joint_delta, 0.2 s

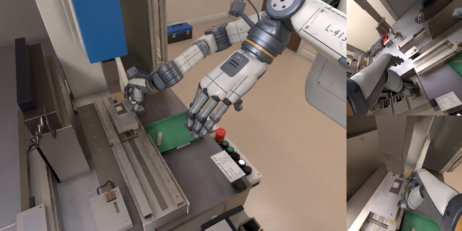R joints 42 51 -49 89 15 -88 128, 534 -389 106, 47 -4 -88, 0 -100 4, 14, tips 17 26 107, 17 67 108, 6 43 74, -10 40 66, -21 39 59. L joints 102 12 -82 102 66 -97 87, 440 -49 305, 0 0 -100, -100 0 0, 96, tips 15 12 123, 21 -106 124, 4 -106 125, -13 -107 122, -28 -104 102. Torso joints 755. Camera 671 225 632, -32 -65 -68, -89 45 -1

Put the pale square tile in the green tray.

R515482502447499532482500t500500500i500500500m500500500r500500500l500500499
